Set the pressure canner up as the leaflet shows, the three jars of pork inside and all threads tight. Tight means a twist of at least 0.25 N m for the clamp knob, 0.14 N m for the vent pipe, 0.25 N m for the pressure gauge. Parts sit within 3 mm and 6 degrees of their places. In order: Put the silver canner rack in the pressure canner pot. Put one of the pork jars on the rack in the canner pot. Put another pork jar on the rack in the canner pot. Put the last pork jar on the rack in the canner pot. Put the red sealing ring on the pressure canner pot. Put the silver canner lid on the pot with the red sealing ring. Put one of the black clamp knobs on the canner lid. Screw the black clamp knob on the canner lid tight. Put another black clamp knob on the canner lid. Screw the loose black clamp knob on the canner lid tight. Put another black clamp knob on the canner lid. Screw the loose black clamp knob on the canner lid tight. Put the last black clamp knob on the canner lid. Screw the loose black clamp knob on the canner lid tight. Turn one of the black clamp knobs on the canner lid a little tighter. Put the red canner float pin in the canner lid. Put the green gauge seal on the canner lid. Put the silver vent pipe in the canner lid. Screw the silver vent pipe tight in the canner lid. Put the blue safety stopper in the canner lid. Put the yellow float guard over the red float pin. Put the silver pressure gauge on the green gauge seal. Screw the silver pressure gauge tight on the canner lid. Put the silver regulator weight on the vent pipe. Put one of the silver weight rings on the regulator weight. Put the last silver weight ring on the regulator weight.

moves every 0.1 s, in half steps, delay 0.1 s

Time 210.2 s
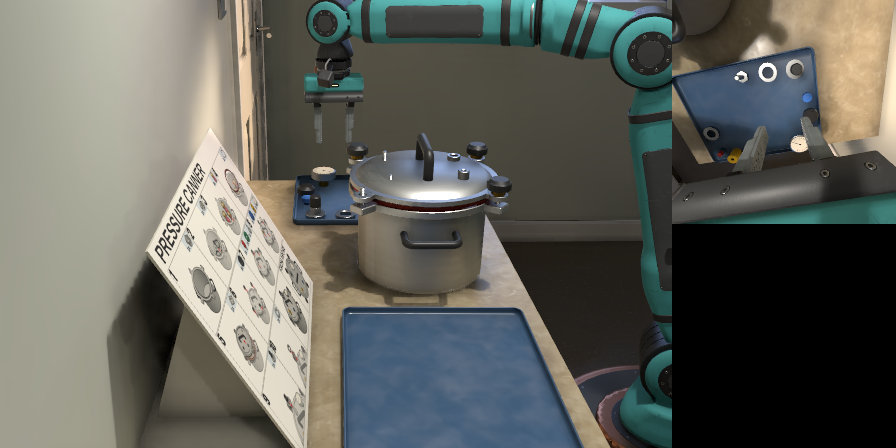C524 R496615606500600500401500487047

R427606553500450502500
R452596533502460502500
R474578518502472501500
R492550506502484501500
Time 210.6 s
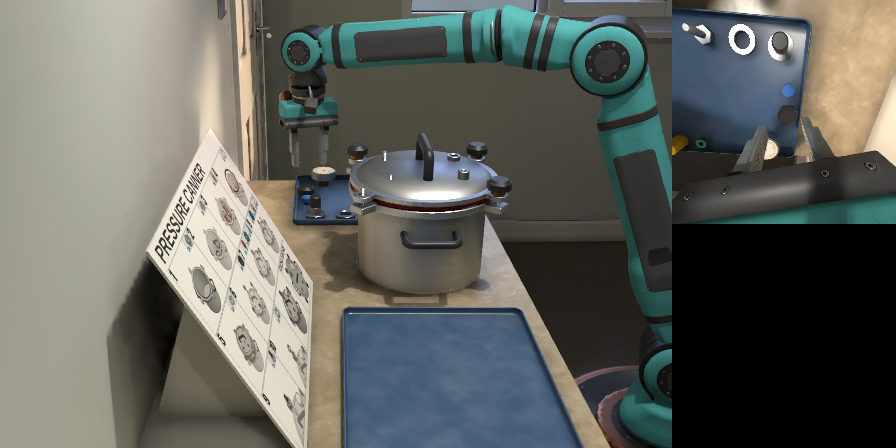C524 R487630612500600500406500465047

hold
hold
hold
hold
